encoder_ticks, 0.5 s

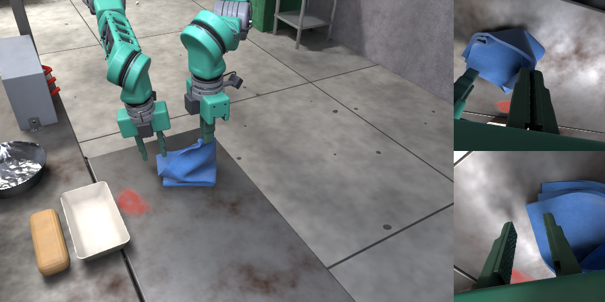R joints -37 38 15 36 154 107 155, 482 174 955, -7 12 -99, -47 87 14, 36. L joints 9 -4 52 62 124 143 70, 493 315 1042, 0 0 -100, 71 71 0, 3. Torso joints 450. Base. Camera 1133 538 1561, -75 -21 -62, -29 96 3
1623,2482,2218,2458,3796,3267,3808,36,2151,2000,2639,2758,3459,3670,2843,3,450,0,0,2048

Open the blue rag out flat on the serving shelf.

1622,2493,2192,2447,3821,3221,3829,36,2151,2001,2639,2756,3459,3672,2842,0,450,0,0,2048
